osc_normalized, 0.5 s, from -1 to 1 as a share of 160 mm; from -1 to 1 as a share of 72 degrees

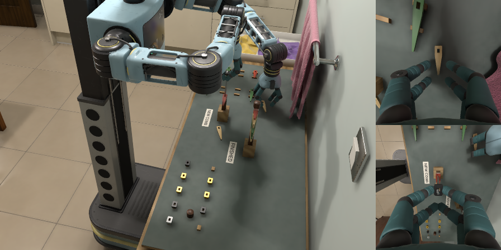R 363 58 229, 0 0 -100, 100 7 0, 10, tips 19 -13 131, 19 13 130, -19 5 128, -19 -6 128. L 514 184 54, 0 0 -100, 95 31 0, 27, tips 19 22 131, 19 -21 131, -19 -21 131, -19 21 131. Base. Camera 527 -1064 976, -20 73 -66, 96 27 2

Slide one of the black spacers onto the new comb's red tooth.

[0.002, -0.002, -0.086, 0.000, 0.000, 0.000, 1.00, 0.000, 0.000, 0.000, 0.000, 0.000, 0.000, 0.000, 0.000, 0.000, 0.000, 0.000, 0.000, 0.000, 0.000, 0.000, 0.000, 0.000, 0.000, 0.53, 0.000, 0.000, 0.000, 0.000, 0.000, 0.000, 0.000, 0.000, 0.000, 0.000, 0.000, 0.000, 0.000, 0.000, 0.000]
